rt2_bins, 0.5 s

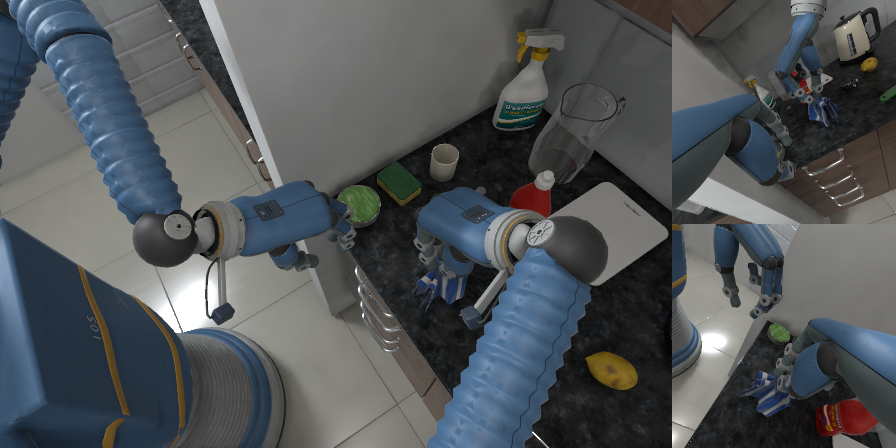R 755 -253 134, 1 1 -100, 4 100 1, 0, tips 27 61 199, 42 82 200, 13 83 200, -18 69 90. L 583 -117 147, 21 1 -98, -98 -3 -21, 36, tips 27 -44 198, 42 -106 199, 11 -106 200, -18 -65 106. Camera 488 -458 865, 17 46 -87, 85 -52 -10

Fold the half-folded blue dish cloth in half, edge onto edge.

0 127 92 123 123 129 128 255 128 128 128 128 128 128 128 128 128 128 128 128 128 128 128 128 128 128 195 128 128 128 128 128 128 128 128 128 128 128 128
